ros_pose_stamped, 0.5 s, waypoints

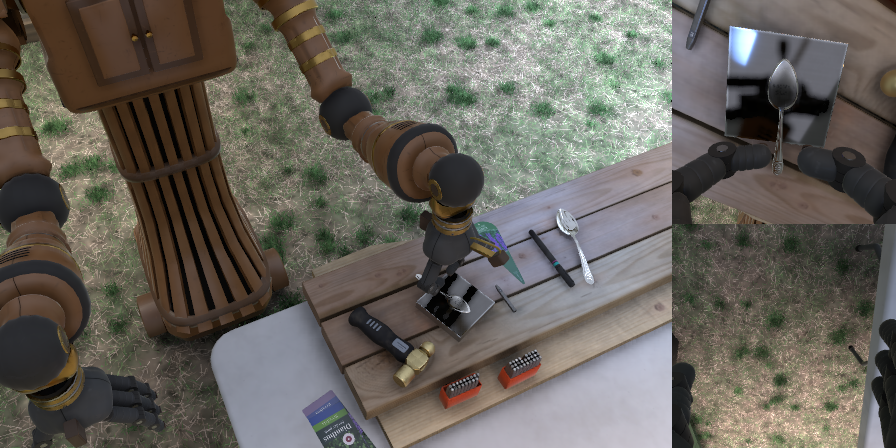R 700 -237 914, 0 0 -100, 0 100 0, 126, tips 0 -75 145, 23 74 147, 0 74 147, -23 74 147. L 655 334 858, 8 4 -100, 40 -92 0, 16, tips 0 18 129, 23 -102 129, 0 -16 131, -23 -102 129. Camera 1084 -63 1713, -56 26 -79, 41 91 0
right_pose: {position: {x: 0.6995, y: -0.2366, z: 0.9137}, orientation: {x: 0.001, y: -1.000, z: 0.000, w: 0.000}}
right_gripper: {position: 0.1261}
right_thumb: {thumb_x: 0.0000, thumb_y: -0.0753, thumb_z: 0.1451}
right_index: {index_x: 0.0230, index_y: 0.0736, index_z: 0.1467}
right_middle: {middle_x: 0.0000, middle_y: 0.0736, middle_z: 0.1467}
right_ring: {ring_x: -0.0230, ring_y: 0.0736, ring_z: 0.1467}
left_pose: {position: {x: 0.6552, y: 0.3338, z: 0.8581}, orientation: {x: -0.978, y: -0.205, z: -0.043, w: 0.009}}
left_gripper: {position: 0.0163}
left_thumb: {thumb_x: 0.0000, thumb_y: 0.0181, thumb_z: 0.1287}
left_index: {index_x: 0.0230, index_y: -0.1022, index_z: 0.1293}
left_middle: {middle_x: 0.0000, middle_y: -0.0159, middle_z: 0.1305}
left_ring: {ring_x: -0.0230, ring_y: -0.1022, ring_z: 0.1293}

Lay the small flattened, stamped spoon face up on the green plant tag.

right_pose: {position: {x: 0.6996, y: -0.2364, z: 0.9135}, orientation: {x: 0.000, y: -1.000, z: 0.001, w: 0.000}}
left_pose: {position: {x: 0.6522, y: 0.3379, z: 0.8117}, orientation: {x: -0.977, y: -0.208, z: -0.041, w: 0.011}}
left_gripper: {position: 0.0162}
left_thumb: {thumb_x: 0.0000, thumb_y: 0.0178, thumb_z: 0.1286}
left_index: {index_x: 0.0230, index_y: -0.1030, index_z: 0.1286}
left_middle: {middle_x: 0.0000, middle_y: -0.0162, middle_z: 0.1307}
left_ring: {ring_x: -0.0230, ring_y: -0.1030, ring_z: 0.1286}
